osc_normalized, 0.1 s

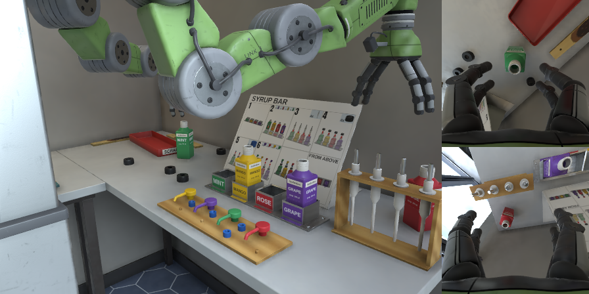R 568 -302 1101, 0 0 -100, 16 99 0, 126, tips 18 -74 147, 18 74 147, -18 74 147, -18 -74 147. L 587 518 991, -1 -1 -100, 83 55 -1, 80, tips 18 48 146, 18 -47 146, -18 -47 146, -18 47 146. Base. Camera -190 -641 1220, 62 74 -27, 76 -65 -3

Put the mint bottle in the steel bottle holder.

[0.000, -0.003, 0.000, 0.000, 0.000, 0.000, -1.00, 0.000, 0.000, 0.000, 0.000, 0.000, 0.000, 0.000, 0.000, 0.000, 0.000, 0.000, 0.000, -0.005, 0.000, -0.011, 0.000, 0.000, 0.000, -0.27, 0.000, 0.000, 0.000, 0.000, 0.000, 0.000, 0.000, 0.000, 0.000, 0.000, 0.000, 0.000, 0.000, 0.000, 0.000]
